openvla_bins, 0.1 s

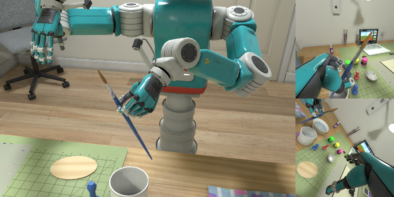R -199 -96 656, 0 85 52, -16 52 -84, 63, tips 10 -8 81, 14 69 82, 3 70 83, -8 70 80, -19 69 68. L -56 20 570, -80 51 31, 0 -52 85, 3, tips 11 -19 72, 12 -35 73, 4 -29 46, -7 -26 41, -14 -26 38. Camera 1307, 0 -85 -52

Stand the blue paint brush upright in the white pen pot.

128 128 128 128 128 128 255 128 128 128 128 128 128 128 128 128 128 128 128 128 128 128 122 131 123 128 125 132 0 127 128 127 128 128 128 128 128 128 128 128 128 128 128 128
